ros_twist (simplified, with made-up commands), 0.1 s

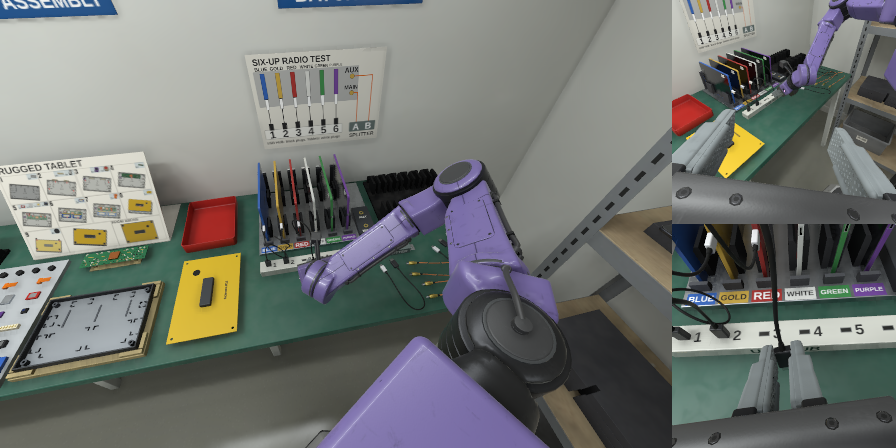R 490 -317 879, 64 -36 -68, -43 -90 8, 16. L 383 217 1187, 13 -95 -29, -98 -8 -18, 94. Base. Head -42 47. Camera 109 -54 1536, 51 -46 -73, -67 -74 0

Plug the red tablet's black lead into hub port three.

right_twist: {linear: {x: 0.098, y: 0.008, z: -0.019}, angular: {x: -0.19, y: -0.62, z: -0.26}}
right_gripper: {position: 0.000}
left_twist: {linear: {x: 0.000, y: 0.000, z: 0.000}, angular: {x: 0.00, y: 0.00, z: 0.00}}
left_gripper: {position: 0.094}
cmd_vel: {linear: {x: 0.000, y: 0.000}, angular: {z: 0.00}}
head: {pan: 0.00, tilt: 0.00}
